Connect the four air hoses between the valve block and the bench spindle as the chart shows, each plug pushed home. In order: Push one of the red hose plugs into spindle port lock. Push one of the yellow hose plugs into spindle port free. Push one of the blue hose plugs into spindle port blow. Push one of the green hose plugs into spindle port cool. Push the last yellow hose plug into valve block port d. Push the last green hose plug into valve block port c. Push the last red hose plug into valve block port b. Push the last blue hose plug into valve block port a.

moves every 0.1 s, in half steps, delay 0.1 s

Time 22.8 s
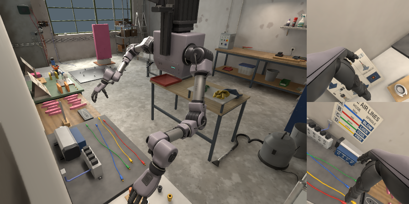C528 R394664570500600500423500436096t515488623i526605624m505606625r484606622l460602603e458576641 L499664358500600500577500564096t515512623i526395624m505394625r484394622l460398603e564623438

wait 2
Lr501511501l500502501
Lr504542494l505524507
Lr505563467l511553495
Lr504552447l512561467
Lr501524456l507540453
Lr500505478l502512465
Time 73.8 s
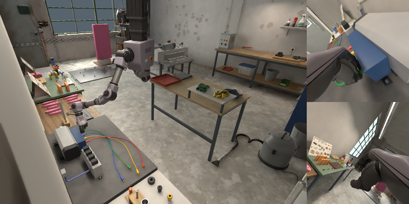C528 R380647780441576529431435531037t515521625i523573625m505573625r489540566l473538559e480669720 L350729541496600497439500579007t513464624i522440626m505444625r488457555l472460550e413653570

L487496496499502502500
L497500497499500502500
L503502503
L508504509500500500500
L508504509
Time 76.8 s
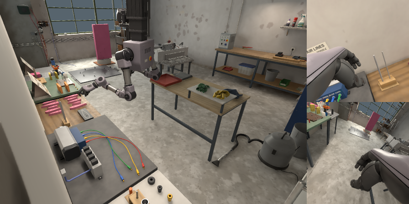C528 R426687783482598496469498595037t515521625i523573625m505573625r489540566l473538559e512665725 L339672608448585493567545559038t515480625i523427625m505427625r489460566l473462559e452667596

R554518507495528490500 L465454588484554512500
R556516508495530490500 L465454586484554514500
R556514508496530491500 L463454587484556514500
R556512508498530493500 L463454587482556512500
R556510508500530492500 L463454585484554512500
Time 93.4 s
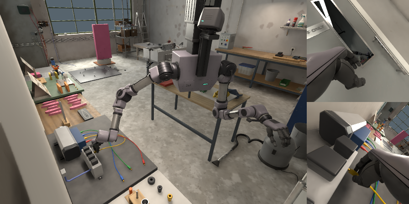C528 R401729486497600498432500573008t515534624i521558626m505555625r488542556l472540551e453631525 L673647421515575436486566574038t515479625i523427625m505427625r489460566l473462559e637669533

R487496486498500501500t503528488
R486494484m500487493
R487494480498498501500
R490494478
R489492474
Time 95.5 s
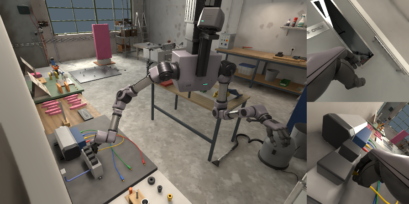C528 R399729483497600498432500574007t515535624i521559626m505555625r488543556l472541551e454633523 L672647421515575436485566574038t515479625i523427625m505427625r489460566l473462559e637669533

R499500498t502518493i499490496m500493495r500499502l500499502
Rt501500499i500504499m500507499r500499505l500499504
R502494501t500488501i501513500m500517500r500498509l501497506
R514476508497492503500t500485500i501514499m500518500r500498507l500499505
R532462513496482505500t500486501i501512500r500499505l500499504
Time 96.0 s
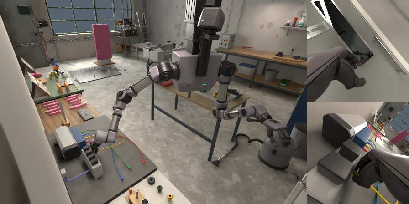C528 R399729483497600497433500574015t515533623i522563625m505561625r488541561l473539554e454632523 L673647421515575436486566574038t515479625i523427625m505427625r489460566l473462559e637669533

R549468510499464502500t500494500i500504500m500504500l500500503
R566480496501446498500r500500501l500499502
R577492485501438498500
R584498476499436498500
R588504467499436498500
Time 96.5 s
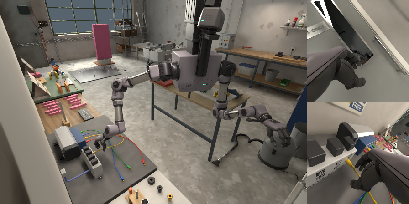C528 R413722483496600495410499544038t515520624i523573626m505573625r489540566l473538559e446615531 L673647421515575436486566574038t515479625i523427625m505427625r489460566l473462559e637669533

R593506460500434500500
R598510457498434499500
R598510457498436499500
R596510457498436499500
R594514456498436499500
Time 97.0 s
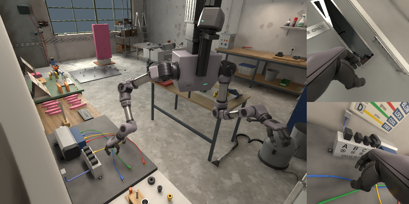C528 R438723472500600494401500485038t515520624i523573626m505573625r489540566l473537559e454626544 L673647421515575436486566574038t515479625i523427625m505427625r489460566l473462559e637669533

R589520457500436500500
R582524459501438498500
R566524465499448498500
R546522476499460498500
R524512488500478500500
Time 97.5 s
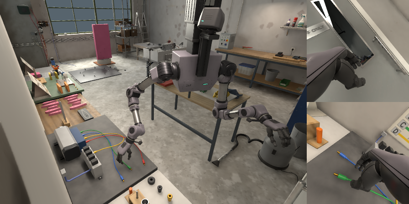C528 R461728461504600496424500435038t515520624i523573626m505573625r489540566l473537559e468639550 L673647421515575436486566574038t515479625i523427625m505427625r489460566l473462559e637669533

hold
hold
hold
R500502500
hold
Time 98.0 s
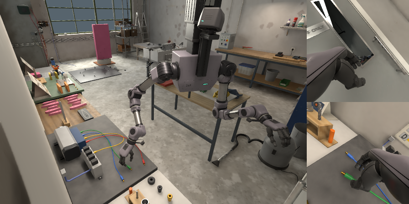C528 R464730460504600496431500428038t515520624i523573626m505573625r489540566l473537559e470641550 L673647421515575436486566574038t515479625i523427625m505427625r489460566l473462559e637669533

R500506500t500503500i500496500m500497500
R501516502t500505500i499494500m500496500
R503526503499500498500i499494500m500495500
R504534501t500504500i499494500m500495500
R502534501t500504500i499494499m500496500
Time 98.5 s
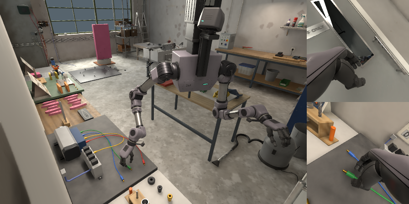C528 R464734460505600496431501428028t515525624i522567626m505569625r489540566l473537559e472643550 L673647421515575436486566574038t515479625i523427625m505427625r489460566l473462559e637669533

R502530501i499494499m500495500
R500522500t500504500i499494500m500495500
R500512500t500504500m500495500
R498506499t500504500i500496500m500495500
Rt500504500i499494500m500496501
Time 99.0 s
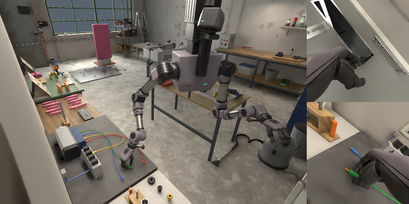C528 R464740460505600496431500428015t515530624i521559626m505561625r489540566l473537559e477648549 L672647421515575436486566574038t515479625i523427625m505427625r489460566l473462559e637669533

R501506502t500499500m500496501
Ri500500499m500496501
Ri500501499m500495500
Rt500501500m500495500
Rm500496500
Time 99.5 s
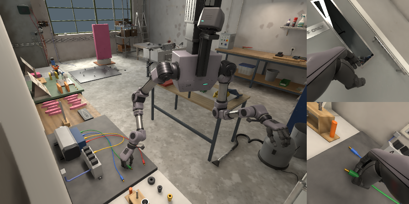C528 R464740459505600495431500428012t515529624i521558625m505555625r489540566l473537559e477648549 L672647421515575436486566574038t515479625i523427625m505427625r489460566l473462559e637669533

Rt500505499i500498500m500500499
Rt501513496i500495498m500497498r500500498l500500498
R502496507502508501500t502519494i499492497m500494497r500500497
R498478506500518500500t502519494i499491497m500493497l500500497
R494466507500528500500r500500497
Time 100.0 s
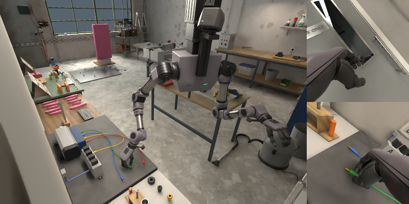C528 R464739460505600496428501431009t515532624i521557625m505554625r489540564l473537558e477648549 L673647421515575436486566574038t515479625i523427625m505427625r489460566l473462559e637669533

R488470511500538500500m500492496r500500497l500500498
R487478517500546500500t502518494i499490496l500500498
R486484519500548500500r500500497l500500498
R484486518502548501500
R484488518502548501500m500492496r500501497l500501498
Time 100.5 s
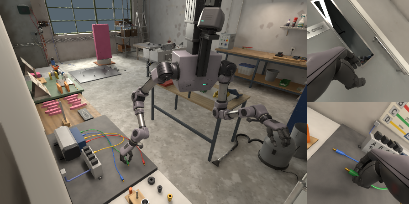C528 R461732464503600494407501462009t515532624i521557625m505554625r489540560l473537554e476647550 L673647421515575436486566574038t515479625i523427625m505427625r489460566l473462559e637669533

R482488518502548501500
R478488519500548500500
R472490519500546500500r500501498l500501498
R467492522502548501500
R459494521502548501500
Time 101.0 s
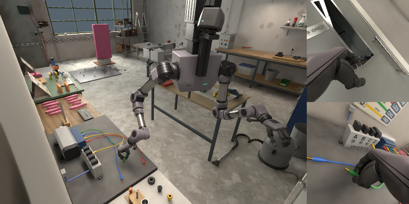C528 R455729470501600493400501506008t515532624i521557625m505554625r488542556l473539552e475647547 L673647421515575436486566574038t515479625i523427625m505427625r489460566l473462559e637669533

R450494521502548501500
R437496524502548501500
R426500525502548501500
R422502526502548501500
R420500525502548501500
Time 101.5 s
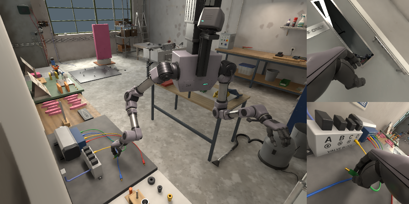C528 R439729476497600494413501550008t515532624i521557625m505554625r488542556l472539551e465641539 L673647421515575436486566574038t515479625i523427625m505427625r489460566l473462559e637669533

R421500523500544500500
R418502516500540500500
R424502510502530501500
R438502497502514501500
R460502495500504500500
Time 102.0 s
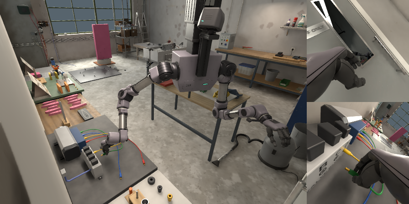C528 R418729481496600496435500576008t515532624i521557625m505554625r488542556l472539551e455634529 L673647421515575436486566574038t515479625i523427625m505427625r489460566l473462559e637669533

hold
R496500499
hold
hold
R491498493502494501500
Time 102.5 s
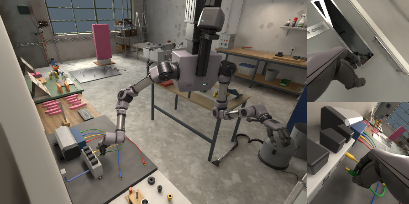C528 R414730480496600496436501577008t515532624i521557625m505554625r488542556l472539551e455634526 L673647421515575436486566574038t515479625i523427625m505427625r489460566l473462559e637669533

R482498489502490499500
R479498486
R484500485
R487500486
R488500490
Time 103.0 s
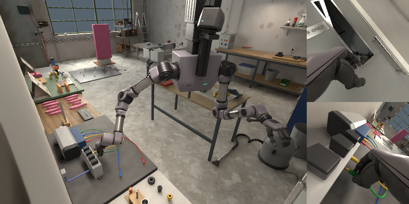C528 R410729477497600497433500574008t515532624i521557625m505554625r488542556l472539551e456635524 L673647421515575436486566574038t515479625i523427625m505427625r489460566l473462559e637669533

R491500493
hold
hold
hold
R495498495t503526490i499487495m500488494r500501500l500501500
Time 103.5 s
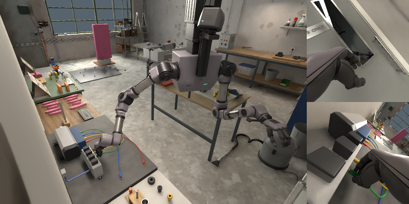C528 R409729476496600497433500574008t515532624i521557625m505554625r488542556l472539551e457636522 L673647421515575436486566574038t515479625i523427625m505427625r489460566l473462559e637669533

R490496491499500502500t503527489i499486494
R487496486t503528489
R486496484499498502500i499485494m500487493
R487492480498498501500
R489492480
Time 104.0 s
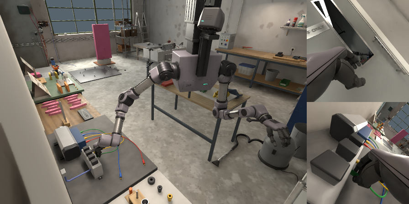C528 R407729475496600497433500574008t514533624i521557625m505554625r488543556l472540551e457637520 L673647421515575436486566574038t515479625i523427625m505427625r489460566l473462559e637669533

R488492478498498501500
R487492473
R487490473495498503500
R485490471
R485490471495496503500
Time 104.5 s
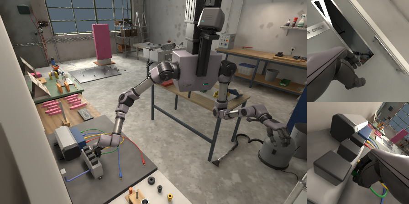C528 R407729474496600496433500574008t514533624i521557625m505554625r488543556l472540551e458638519 L673647422515576436486566574038t515479625i523427625m505427625r489460566l473462559e637669533

R487490471
hold
hold
hold
R494496486498498501500
R499500496500500500500
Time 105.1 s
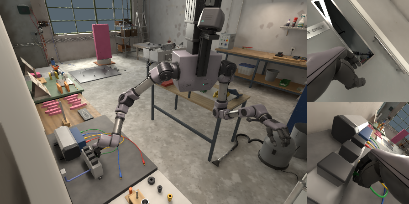C528 R407729473496600496433500574008t514534624i521558626m505554625r488543556l472540551e458638519 L673647422515576436486566574038t515479625i523427625m505427625r489460566l473462559e637669533

R504504501
R509506507500500500500
R510506507
hold
hold
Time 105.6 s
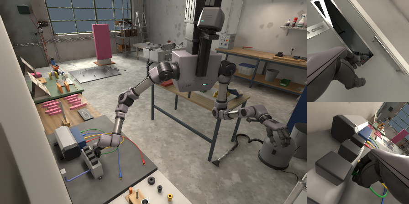C528 R407729474496600496432500574008t516534624i521558626m505554625r488543556l472540551e458638520 L672647421515575436485566574038t515479625i523427625m505427625r489460566l473462559e637669533

R504504501
R499502498500500500500t501519493i499491496m500494496r500499502l500499502
R501498498t500501498i500505499m500508499r500499505l501498505
R504494501t500489500i501514500m500518500r500497507l500499506
R514478510500498500500t500486501i501514500m500518501r500498507l500499505
R530466519500492500500t500486501i501512500m500513501r500499505l500499504
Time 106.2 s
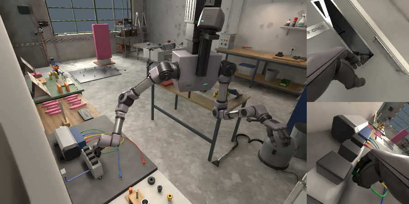C528 R407729474496600496433500574015t515533623i522563625m505561624r488541560l473538555e457637520 L673647421515575436486566574038t515479625i523427625m505427625r489460566l473462559e637669533

R557470525500478500500t500494501i500504500m500504501r500500504
R582482526501466498500r500500502
R600490522501460498500t500501500m500499500
R600494514501458498500
R601500504501458498500
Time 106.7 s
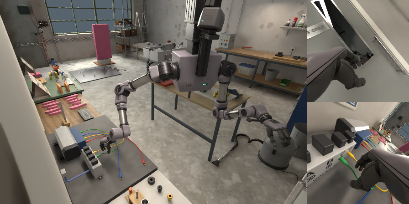C528 R424722479496600495418499557038t515520625i523573625m505573626r489540566l473537559e450624532 L673647421515575436486566574038t515479625i523427625m505427625r489460566l473462559e637669533

R602506498501460498500
R604508494498462499500
R602508492498462499500
R602508492500462500500
R601510489500462500500
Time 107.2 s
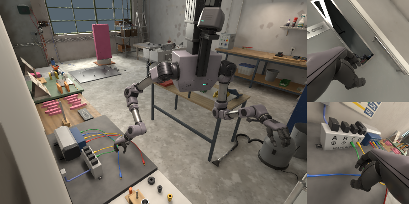C528 R451723478499600494403500523037t515521624i523573625m505573625r489540566l473537559e466639548 L673647421515575436486566574038t515479625i523427625m505427625r489460566l473462559e637669533

R601512489498462499500
R598514491498462499500
R596518490498460499500
R593522489499460498500
R573522492501468498500
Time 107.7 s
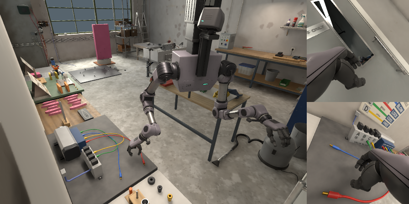C528 R478726475500600494401500487037t515521624i523573625m505573625r489540566l473537559e495653559 L673647421515575436486566574038t515479625i523427625m505427625r489460566l473462559e637669533

R552518492500476500500
R528510496498486499500
hold
hold
R498500499
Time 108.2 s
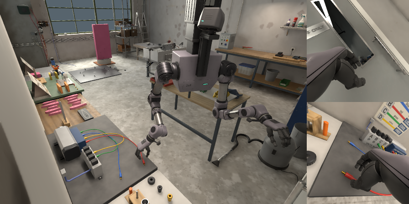C528 R490730473502600495405500469037t515521624i523573625m505573625r489540566l473537559e508656561 L673647421515575436486566574038t515479625i523427625m505427625r489460566l473462559e637669533

R500502500t500501500i500498500m500498500
R500512500t500504500i500495500m500495500
R502522501501502498500m500495500
R502530501t500504500i500495500m500495500
R502534501t500504500i500495500m500495500
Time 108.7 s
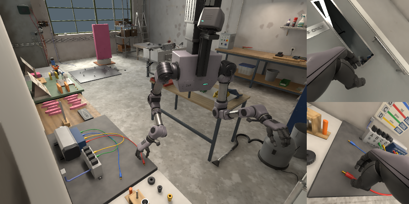C528 R490732473502600494405501470030t515524624i522569625m505569625r489540566l473537559e508656561 L673647421515575436486566574038t515479625i523427625m505427625r489460566l473462559e637669533

R500532500i500495500m500495500
R500526500t499504500i500495500m500495500
R500516500t499504500i500495500m500495500
R500508500t500504500i500495500m500495500
R500506500t500504500i499495500m500495500
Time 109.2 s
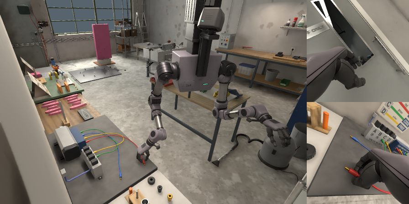C528 R490740473503600495405501470018t515529624i522562625m505561625r489540566l473537559e509658558 L673647421515575436486566574038t515479625i523427625m505427625r489460566l473462559e637669533

Rt500504500i499494500m500495500
Rt500499500i500496500m500495500
Rt500499500i500499499m500495500
Rt501506498i500496498m500499499
Rt501516496i499494498m500498499r500500497l500501498
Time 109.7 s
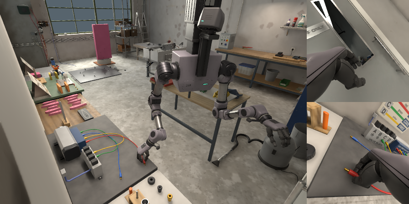C528 R490740473502600494405501470012t515530625i521557626m505554625r489540566l473537559e509658558 L672647421515575436486566574038t515479625i523427625m505427625r489460566l473462559e637669533

Rt502522493i499491497m500496497l500500497
Rt502521493i499490497m500494497r500500497
R501502502500502500500i499489496m500493496r500500497l500500498
R499486504500510500500r500500497l500500498
R496468507500518500500l500500498
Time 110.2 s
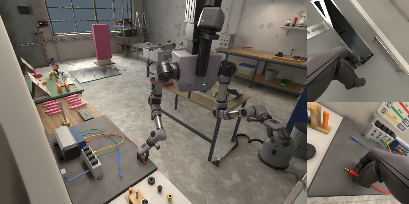C528 R490740473502600494405501470008t514533624i521557626m505555625r489540562l473537556e510658558 L673647421515575436486566574038t515479625i523427625m505427625r489460566l473462559e637669533

R490462512500532500500r500500497l500500498
R484468518500544500500
R481476522502548501500r500501497l500501498
R477480523502548501500
R469482520502550501500
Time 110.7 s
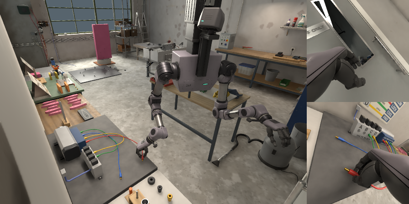C528 R487732477501600494400501501008t514533624i521557626m505555624r489540558l473538554e509658558 L673647421515575436486566574038t515479625i523427625m505427625r489460566l473462559e637669533

R456484515502550501500r500501499l500501499
R434488504502546501500
R414492496502544501500
R400496486502538501500r500501499l500501499
R397498481500532500500
